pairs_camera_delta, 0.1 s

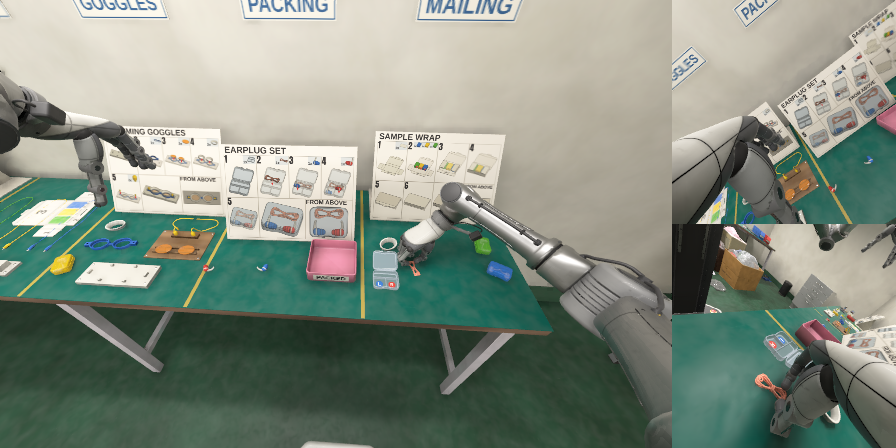R 228 118 785, -5 73 68, -96 15 -23, 5, tips 17 35 123, 19 66 124, 7 47 80, -11 43 71. L -394 -83 486, 0 73 68, -6 68 -73, 104, tips 9 10 133, 25 -112 135, 6 -113 135, -11 -113 131. Base. Head 3 43. Camera 628, 0 -73 -68

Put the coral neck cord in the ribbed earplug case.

R: position x=+0 y=+0 z=+0 grip=-5 thumb thumb_x=+1 thumb_y=+6 thumb_z=+0 index index_x=+0 index_y=-7 index_z=+0 middle middle_x=+0 middle_y=+0 middle_z=+0 ring ring_x=+0 ring_y=+0 ring_z=+0 | L: position x=+0 y=+0 z=+0 rotation rx=-0.1 ry=+0.0 rz=+0.0 | base forward=+0 left=+0 turn_left=+0.0
